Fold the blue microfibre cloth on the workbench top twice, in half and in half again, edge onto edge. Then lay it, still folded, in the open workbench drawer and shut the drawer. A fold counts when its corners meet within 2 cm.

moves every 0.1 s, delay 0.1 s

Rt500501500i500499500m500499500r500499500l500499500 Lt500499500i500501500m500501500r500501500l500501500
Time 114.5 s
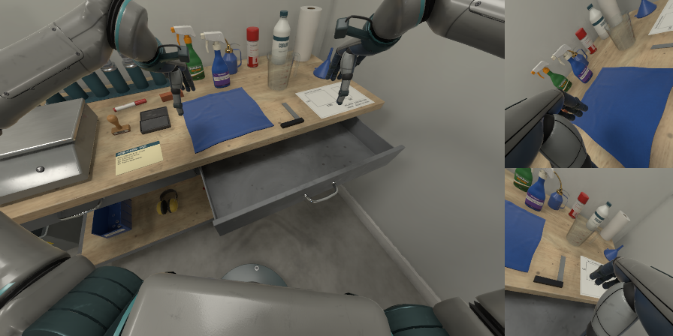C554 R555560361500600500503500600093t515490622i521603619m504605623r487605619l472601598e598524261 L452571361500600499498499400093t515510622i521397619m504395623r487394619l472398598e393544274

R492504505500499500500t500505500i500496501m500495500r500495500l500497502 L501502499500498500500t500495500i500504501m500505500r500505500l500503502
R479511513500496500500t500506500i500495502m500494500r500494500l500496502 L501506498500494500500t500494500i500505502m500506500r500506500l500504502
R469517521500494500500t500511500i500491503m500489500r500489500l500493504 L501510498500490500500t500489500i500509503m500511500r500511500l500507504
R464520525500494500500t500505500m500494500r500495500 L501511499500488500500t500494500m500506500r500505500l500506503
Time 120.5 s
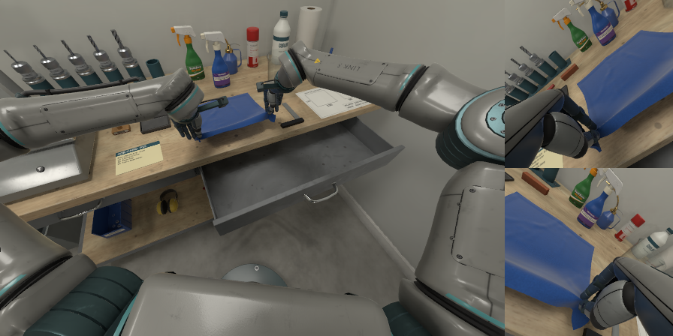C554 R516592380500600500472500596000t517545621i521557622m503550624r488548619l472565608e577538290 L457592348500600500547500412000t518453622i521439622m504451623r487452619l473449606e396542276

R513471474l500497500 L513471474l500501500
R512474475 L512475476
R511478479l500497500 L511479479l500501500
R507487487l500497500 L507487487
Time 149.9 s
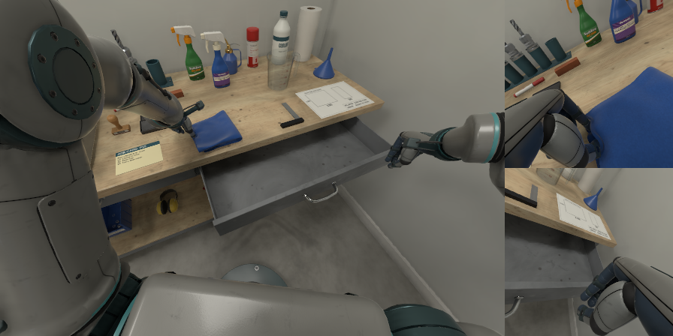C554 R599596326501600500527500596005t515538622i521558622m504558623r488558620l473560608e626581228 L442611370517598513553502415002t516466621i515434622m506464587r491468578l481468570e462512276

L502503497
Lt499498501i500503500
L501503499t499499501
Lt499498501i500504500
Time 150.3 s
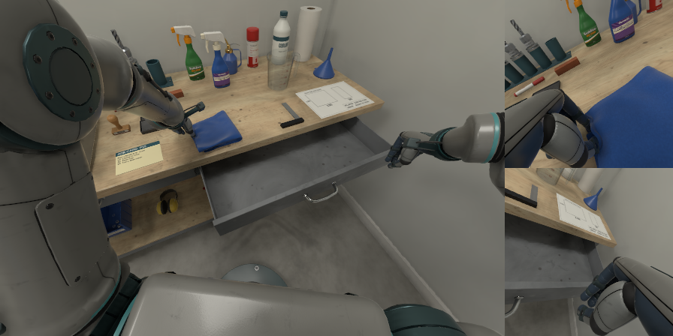C554 R599596326501600500527500596005t515538622i521558622m504558623r488558620l473560608e626581228 L443611369517598513553502415000t516462621i515434623m506464587r491468578l481468570e462512275

Lt500497500i501505499
Li501505499
Lt499496500
Li499498500
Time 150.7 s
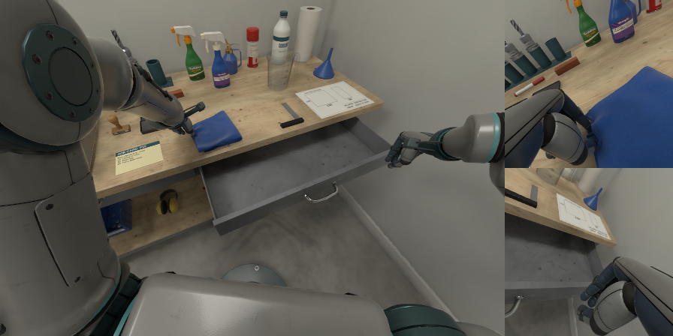C554 R599596326501600500527500596005t515538622i521558622m504558623r488558620l473560608e626581228 L443611369517598512553502415000t516460622i516440622m506464587r491468578l481468570e462512275

Lt499496500
Lt499495500i499497501
Lt499494499i499494501
Li499493501
L500504500t499493499
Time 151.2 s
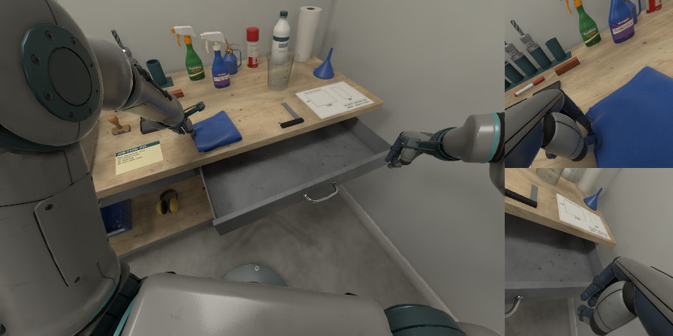C554 R599596326501600500527500596005t515538622i521558622m504558623r488558620l473560608e626581228 L443610369517598513553502415000t516459623i515433623m506463588r491468578l481468570e462512275

L500503500499500501500
hold
Lt500491495i502511498m500502498r500501499l501500500
Lt501480489i503522495m501502496r500501496l501500497
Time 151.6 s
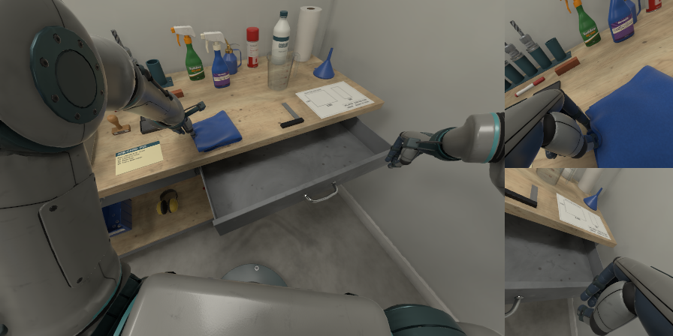C554 R599596326501600500527500596005t515538622i521558622m504558623r488558620l473560608e626581228 L443610369517598512552501415000t516458624i515431623m506462588r491468578l482468570e463512275

Lt503471483i505532490l502501496
Lt503472484i505527490m501502496r500501496
Lm500502496r500501496l502500496
Li504526490m500502496r500501496l502500496
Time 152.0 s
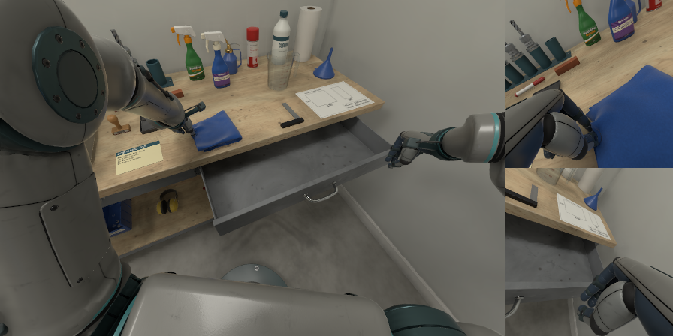C554 R599596326501600500527500596005t515538622i521558622m504558623r488558620l473560608e626581228 L443611369517598512553501415000t517455622i516439622m506462587r492469575l483469566e463512275

L500500500t503471484m500502496r500501496
L501495502m500502496r500501496l501501496
L502489504t503471483r500501496l500501496
L504485505501500500500i505527489m500502496r500501496
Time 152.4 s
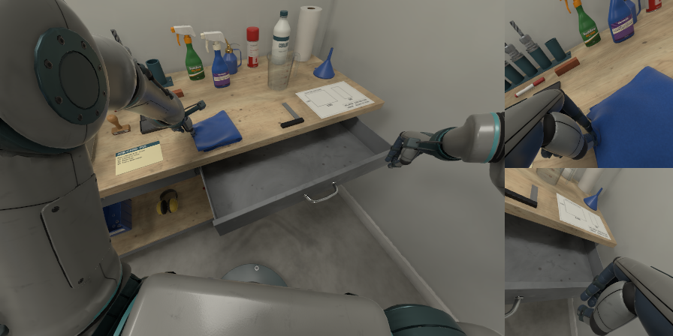C554 R599596326501600500527500596005t515538622i521558622m504558623r488558620l473560608e626581228 L443609369517598512553501415000t517454622i516439622m506462585r492471570l484469561e464512274

L504483506m501502496r500501496l500500497
L504484506m501502496r500500496
L503486505m501502496r500500496
L502492503
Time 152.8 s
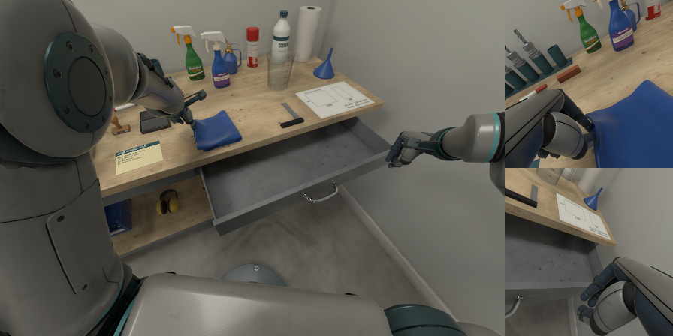C554 R599596326501600500527500596005t515538622i521558622m504558623r488558620l473560608e626581228 L445602371517598512552502415000t517454622i516439622m506463584r492472566l483470557e466511272

Lm500502496r500500497
L499500500
Lm500502496l501499500
L500500500
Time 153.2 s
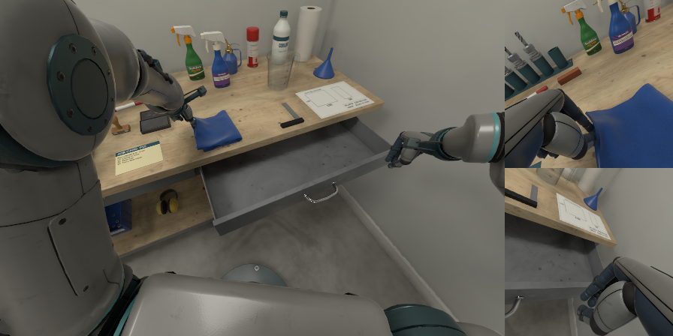C554 R599596326501600500527500596005t515538622i521558622m504558623r488558620l473560608e626581228 L445601372517598512552502415000t517454622i516439622m506463583r492472565l483470557e467511272

Lm501502496
hold
Lm501501496l500500501
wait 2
L503503500m500501496
L507507500
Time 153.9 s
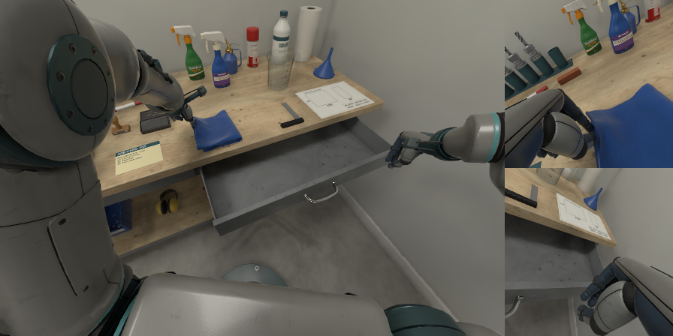C554 R599596326501600500527500596005t515538622i521558622m504558623r488558620l473560608e626581228 L446601372517598512552502415000t517454622i516439622m506463582r492472564l483469556e467511272

L508511499
L507513499m500501496
L504513499m500501496
L501512499m500501496
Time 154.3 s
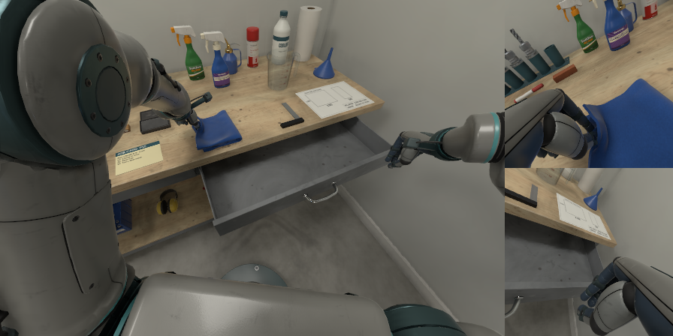C554 R599596326501600500527500596005t515538622i521558622m504558623r488558620l473560608e626581228 L448606372517598512552502415000t517454622i516439622m506463579r492472564l483469556e468512273

L500508499m501501496
Lm501501496
L500501500
L500501500m500501497
Lm500502498
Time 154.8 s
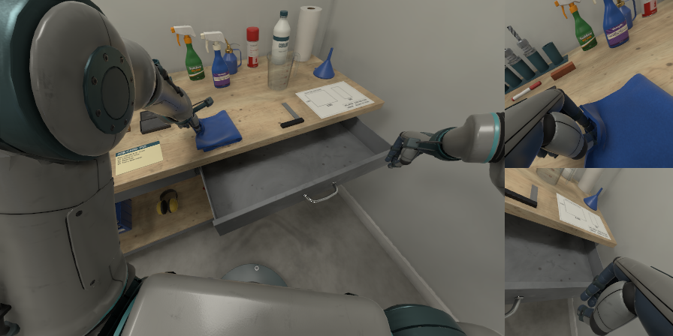C554 R599596326501600500527500596005t515538622i521558622m504558623r488558620l473560608e626581228 L448608371517598513552502415000t517454622i516439622m507464574r492472564l483469556e468513275

Lm500502498
Lm500502498
Lm500501497e496499500
Lm500501497e492498500
Le491497500
Lm501501498e492498500
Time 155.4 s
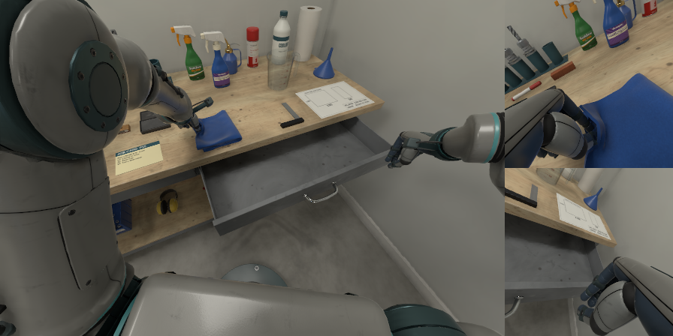C554 R599596326501600500527500596005t515538622i521558622m504558623r488558620l473560608e626581228 L448608371517598512552502415000t517454622i516439622m506466573r492472564l483469556e466512275

Le492498500
Lm500501498e491498500
Le491498500
L501495501
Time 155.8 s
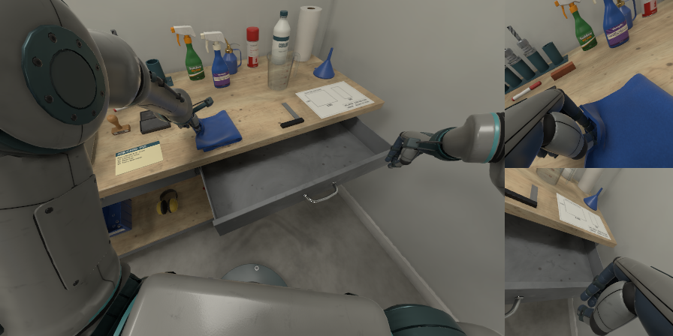C554 R599596326501600500527500596005t515538622i521558622m504558623r488558620l473560608e626581228 L448608371517598513552502415000t517454622i516439622m507466572r492472564l483469556e463512275

L503485502
L506477504
L508474505e496494490
L510475505
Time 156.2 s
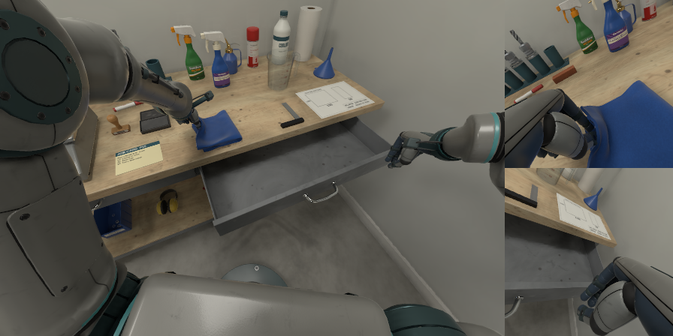C554 R599596326501600500527500596005t515538622i521558622m504558623r488558620l473560608e626581228 L450603372517598513553502415000t517454622i516439622m506466572r492472564l483469556e461510272

L512476507
L514478508
L516478508
L515480507
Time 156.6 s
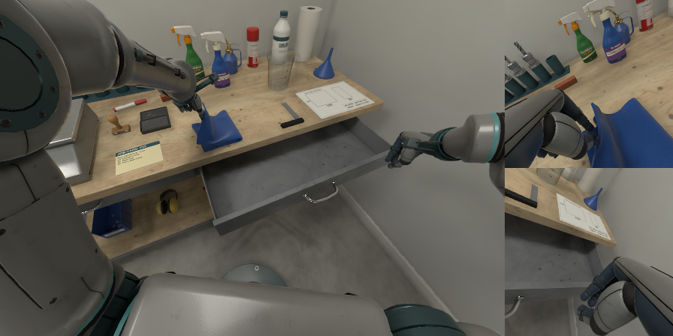C554 R599596326501600500527500596005t515538622i521558622m504558623r488558620l473560608e626581228 L455593375517598512553502415000t517454622i516439622m506466572r492472564l483469556e461509269

L513483506
L509489505
hold
hold
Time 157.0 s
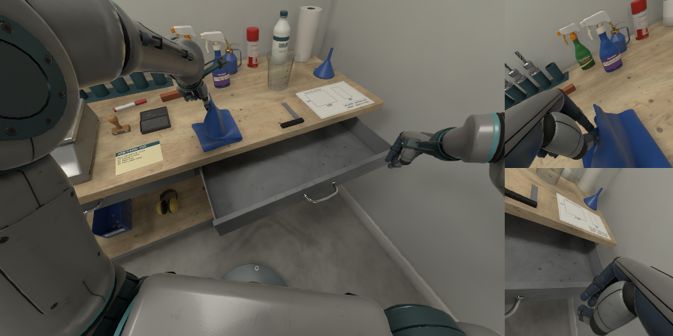C554 R599596326501600500527500596005t515538622i521558622m504558623r488558620l473560608e626581228 L460585378517598513553502415000t517454622i516439622m506466572r492472564l483469556e463509269

hold
hold
hold
hold
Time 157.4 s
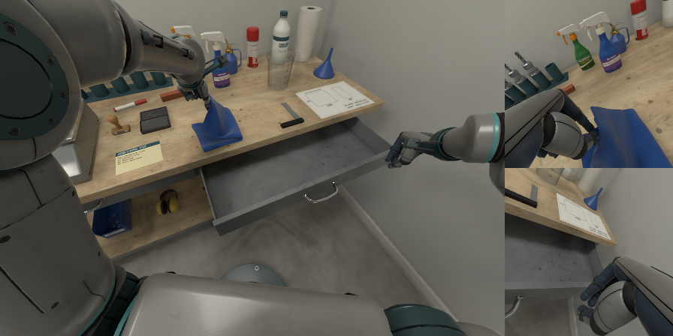C554 R599596326501600500527500596005t515538622i521558622m504558623r488558620l473560608e626581228 L460585378517598512553502415000t517454622i516439622m506466572r492472564l483469556e463509269

hold
L501499500
L508494500
L515490499
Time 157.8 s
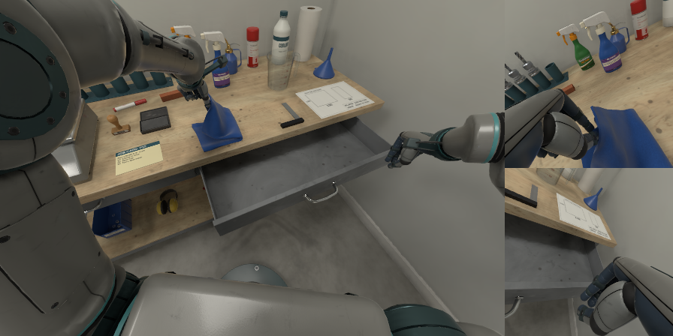C554 R599596326501600500527500596005t515538622i521558622m504558623r488558620l473560608e626581228 L460585378517598512553502415000t517454622i516439622m506466572r492472564l483469556e463509269

L519490495
L519494491
L514501487
L508506486
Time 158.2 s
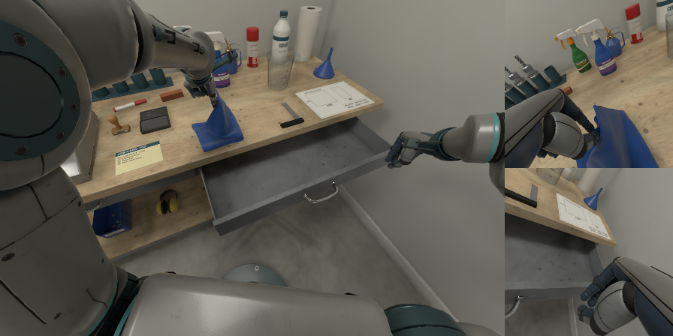C554 R599596326501600500527500596005t515538622i521558622m504558623r488558620l473560608e626581228 L468582376517598513553502415000t517454622i516439622m506466572r492472564l483469556e467508266

L503505490
hold
L500501500
hold
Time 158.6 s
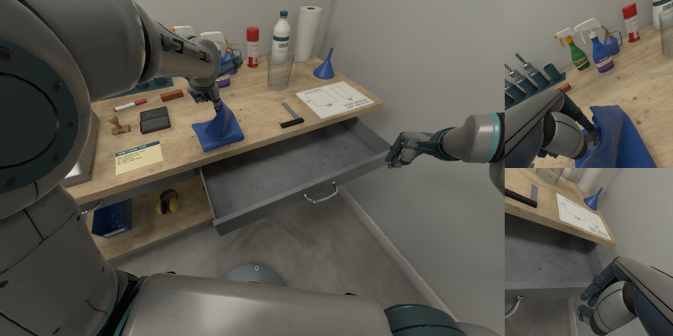C554 R599596326501600500527500596005t515538622i521558622m504558623r488558620l473560608e626581228 L470584372517598513553502415000t517454622i516439622m506466572r492472564l483469556e469508262

hold
hold
hold
hold
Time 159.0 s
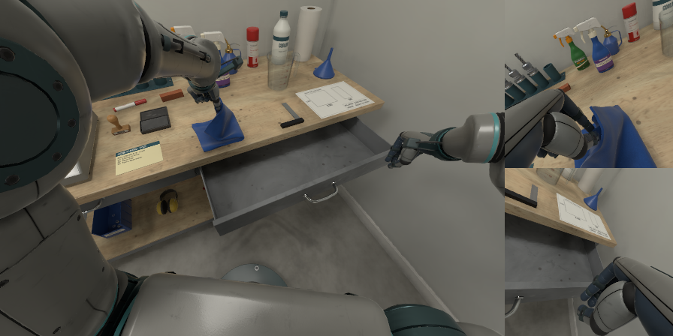C554 R599596326501600500527500596005t515538622i521558622m504558623r488558620l473560608e626581228 L470584372517598513553502415000t517454622i516439622m506466572r492472564l483469556e469508263

hold
L493505496
L485510492
L482513491
L482515492
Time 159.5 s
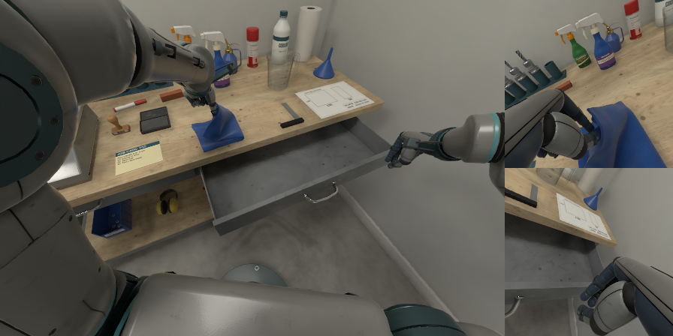C554 R599596326501600500527500596005t515538622i521558622m504558623r488558620l473560608e626581228 L466586370517598513553502415000t517454622i516439622m506466572r492472564l483469556e468507262

L483517495
L484519498
L486518500
L487515500
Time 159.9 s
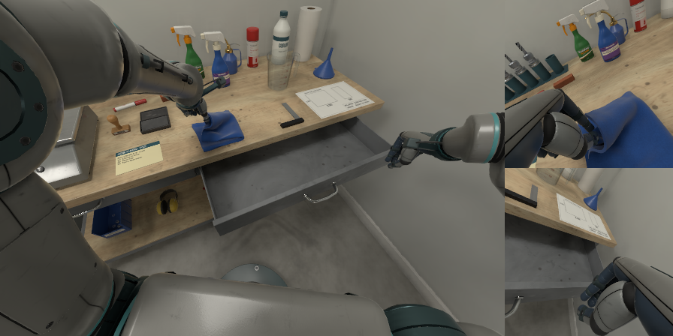C554 R599596326501600500527500596005t515538622i521558622m504558623r488558620l473560608e626581228 L459594368517598512552502415000t517454622i516439622m506466572r492472564l483469556e465507263

L492509499
hold
hold
hold
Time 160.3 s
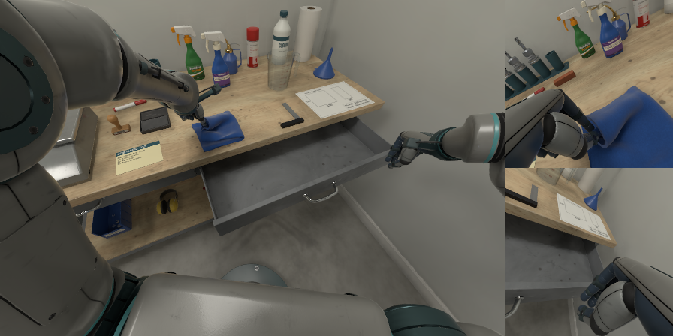C554 R599596326501600500527500596005t515538622i521558622m504558623r488558620l473560608e626581228 L456597368517598512552502415000t517454622i516439622m506466572r492472564l483469556e464508265

hold
hold
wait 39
L506493502
L513484503
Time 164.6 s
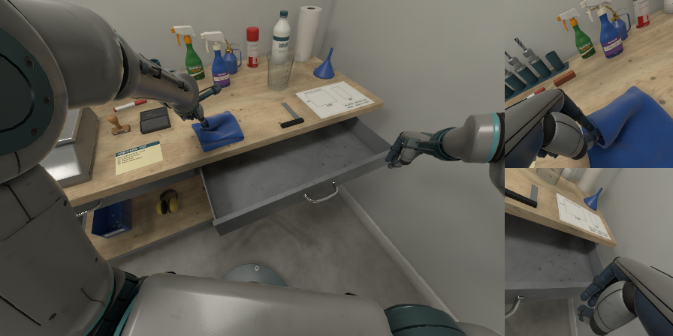C554 R599596326501600500527500596005t515538622i521558622m504558623r488558620l473560608e626581228 L456597368517598512553502415000t517454622i516439622m506466572r492472564l483469556e464508265

L517479503
L518479503
L518480504
L520480504
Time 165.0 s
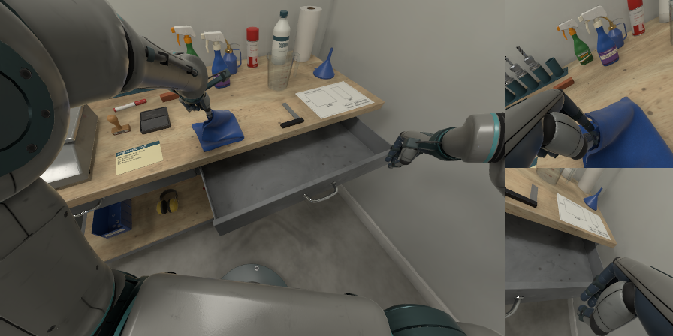C554 R599596326501600500527500596005t515538622i521558622m504558623r488558620l473560608e626581228 L463588369517598513553502415000t517454622i516439622m506466572r492472564l483469556e467507262

L522483503e505500496
L523487500e503500497
L520495494e498498495
L518502488e478494497
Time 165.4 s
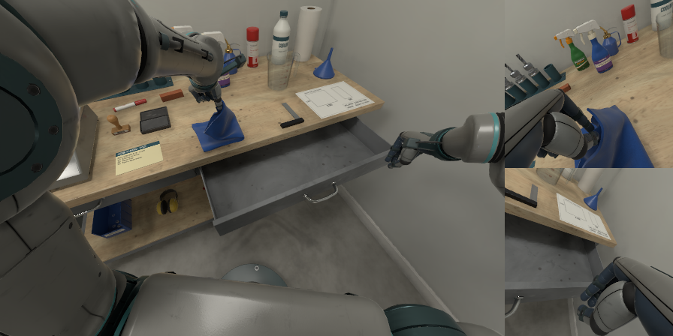C554 R599596326501600500527500596005t515538622i521558622m504558623r488558620l473560608e626581228 L474582369517598513553502415000t517454622i516439622m506466572r492472564l483469556e469507260

L514507485e463493501
L509508486e465495503
L504505492e479498502
L502502497e492499501
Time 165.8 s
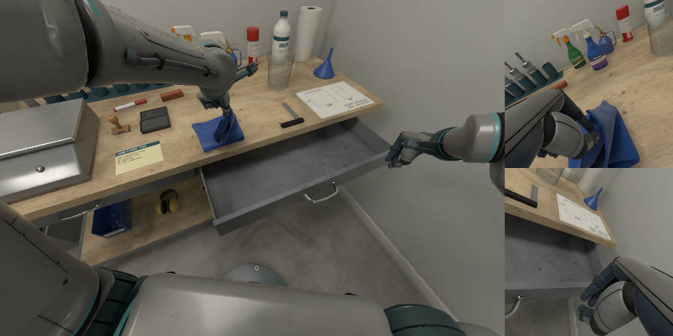C554 R599596326501600500527500596005t515538622i521558622m504558623r488558620l473560608e627581228 L478584364517598513553502415000t517454622i516439622m506466572r492472564l483469556e457505260

Le498500501
hold
hold
hold
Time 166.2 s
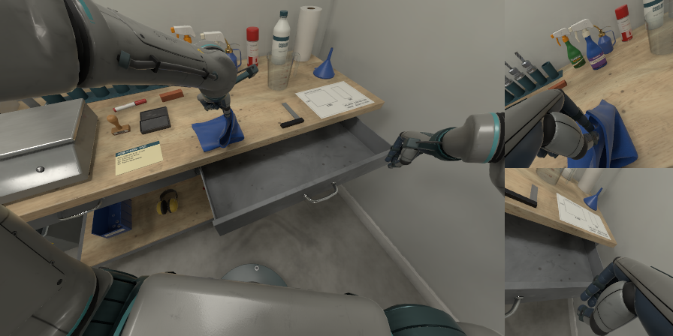C554 R599596326501600500527500596005t515538622i521558622m504558623r488558620l473560608e626581228 L478585364517598512553502415000t517454622i516439622m506466572r492472564l483469556e456505260

hold
hold
L493503498e492500501
L485507497e482500501
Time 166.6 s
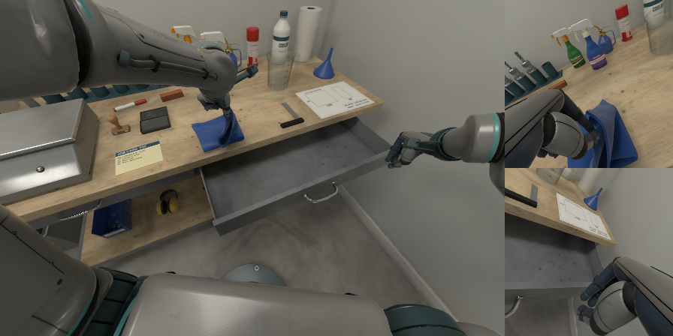C554 R599596326501600500527500596005t515538622i521558622m504558623r488558620l473560608e626581228 L477585364517598512553502415000t517454622i516439622m506466572r492472564l483469556e454505260

L480509496e476500502
L480509496e475501502
L482507497e476501502
L485506497e480502502
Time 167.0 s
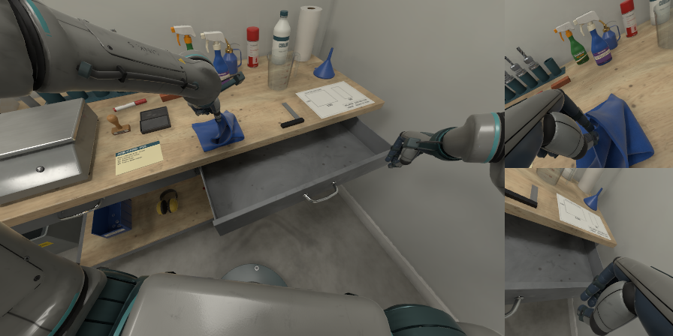C554 R599596326501600500527500596005t515538622i521558622m504558623r488558620l473560608e626580228 L470588362517598512553501415000t517454622i516439622m506466572r492472564l483469556e447505261

L492504498e489501501
Le496501501
L500500500
hold
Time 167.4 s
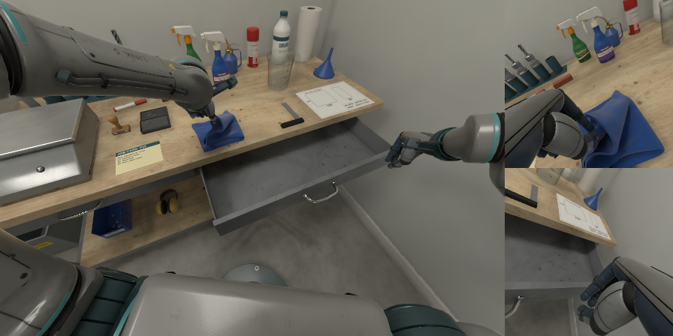C554 R599596326501600500527500596005t515538622i521558622m504558623r488558620l473560608e626581228 L467590361517598512553501415000t517454622i516439622m506466572r492472564l483469556e441505261

hold
hold
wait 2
L494507498e497501500
L488514496e495501501
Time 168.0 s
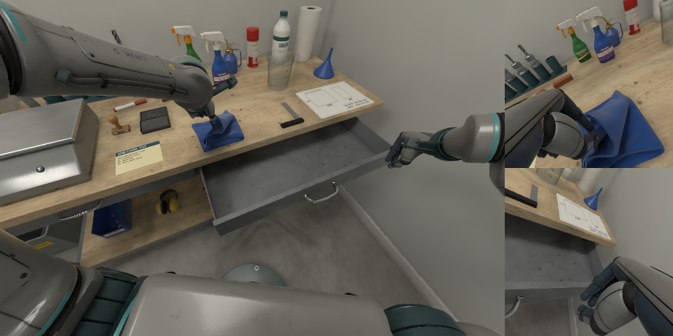C554 R599596326501600500527500596005t515538622i521558622m504558623r488558620l473560608e626581228 L467590361517598512553502415000t517454622i516439622m506466572r492472564l483469556e441505261

L485517496e496501501
L484516498e498501503
L483514503e497502506
L483511509e496504509
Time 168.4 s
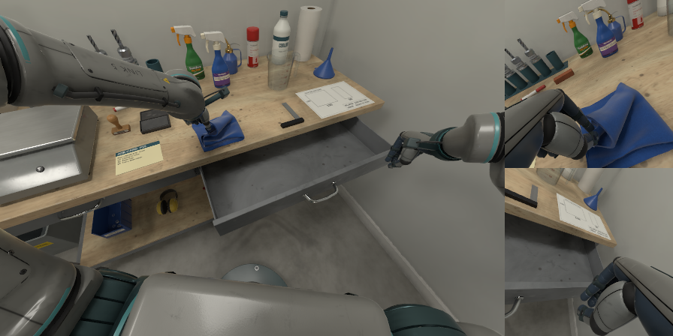C554 R599596326501600500527500596005t515538622i521558622m504558623r488558620l473560608e626581228 L461596360517598512553501415000t517454622i516439622m506466572r492472564l483469556e439506262

L483510512e495505511
L483509513e494505512
L484508513e494505511
L486507511e495505510
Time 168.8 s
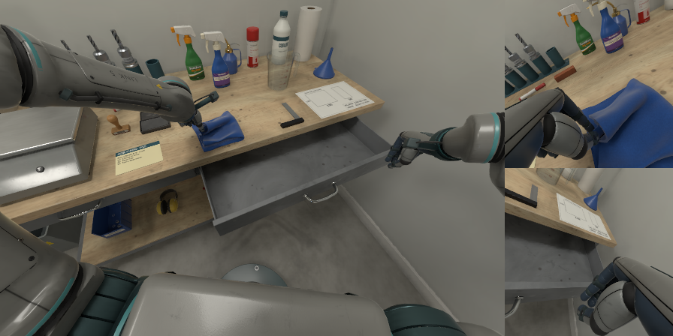C554 R599596326501600500527500596005t515538622i521558622m504558623r488558620l473560608e626581228 L453601365517598512553501415000t517454622i516439622m506466572r492472564l483469556e436509268

L493504507e497503506
Le500501502
hold
hold
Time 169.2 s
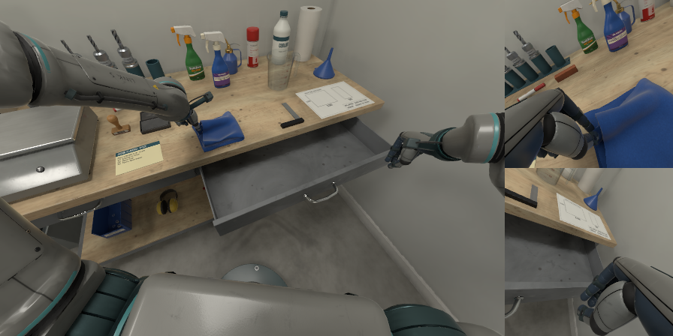C554 R599596326501600500527500596005t515538622i521558622m504558623r488558620l473560608e626581228 L450603367517598512553501415000t517454622i516439622m506466572r492472564l483469556e435510269

hold
L499500500
hold
hold
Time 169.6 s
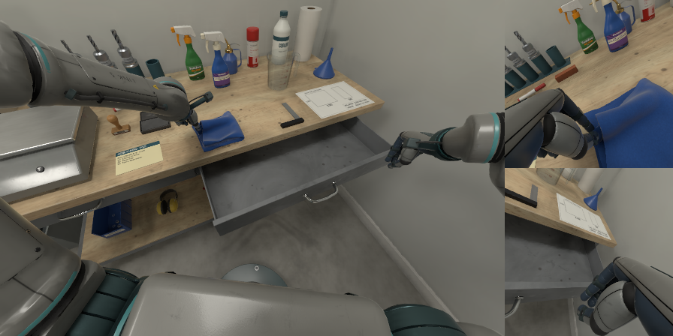C554 R599596326501600500527500596005t515538622i521558622m504558623r488558620l473560608e626581228 L450603367517598512553502415000t517454622i516439622m506466572r492472564l483469556e435509269

L497503503
L494506506
L492508506
L493509505
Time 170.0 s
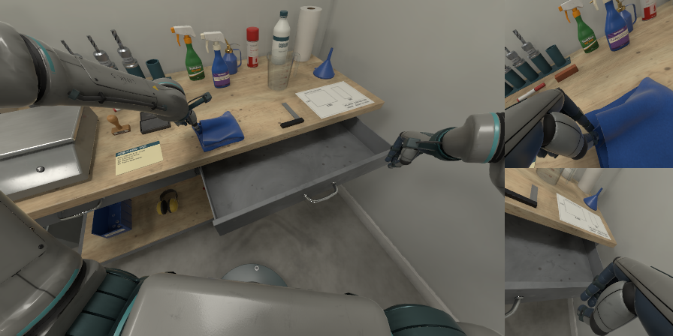C554 R599596326501600500527500596005t515538622i521558622m504558623r488558620l473560608e626581228 L448605369517598512553501415000t517454622i516439622m506466572r492472564l483469556e435511271

L494509504
L495508503
L497506502
hold
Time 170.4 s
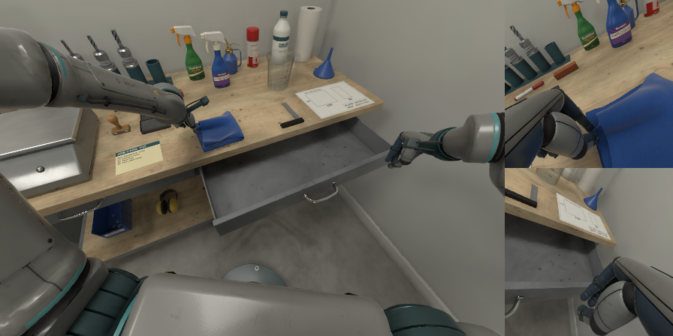C554 R599596326501600500527500596005t515538622i521558622m504558623r488558620l473560608e626581228 L445608370517598512553501415000t517454622i516439622m506466572r492472564l483469556e435511273

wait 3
L500500500
hold
hold
L500497500505500503500e521494496
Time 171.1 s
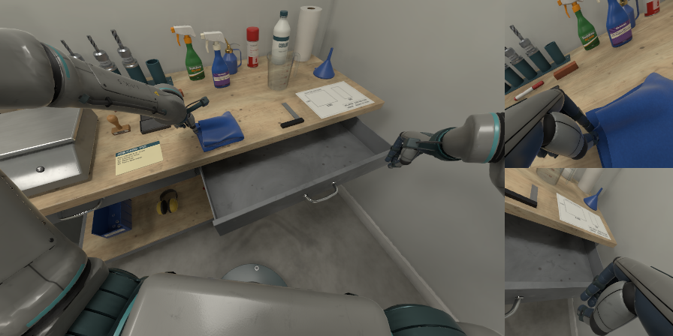C554 R599596326501600500527500596005t515538622i521558622m504558623r488558620l473560608e626581228 L445608371517598512553502415000t517454622i516439622m506466572r492472564l483469556e436512274

L501493499511499506500
L502492497512499508500e566493490
L503494496510500507500e537498492
L501497498509500505500e499498496
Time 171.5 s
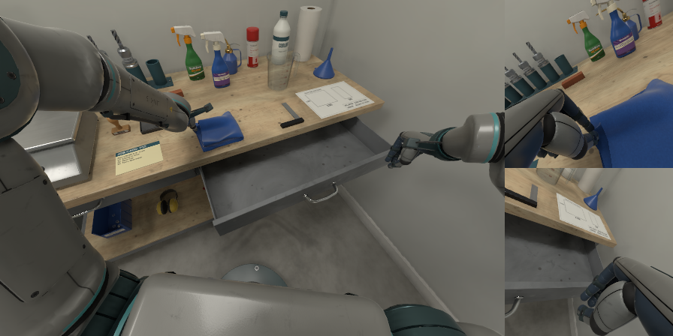C554 R599596326501600500527500596005t515538622i521558622m504558623r488558620l473560608e625580228 L445605370507596527552520417000t517454622i516439622m506466572r492472564l483469556e455509271

L499499500510500505500
L500502500511500505500e465502506
L502505500508500504500e469505509
L501508501501500500500e480505508
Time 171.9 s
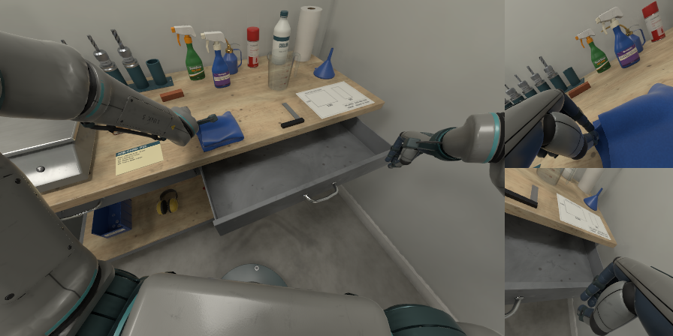C554 R599596326501600500527500596005t515538622i521558622m504558623r488558620l473560608e626581228 L446605370501592539550533420000t517454622i516439622m506466572r492472564l483469556e448509271

L499510501494500497500e492503505
L497508500488500493500
L497505499485500492500e522498499
L500501502486500492500e521499501
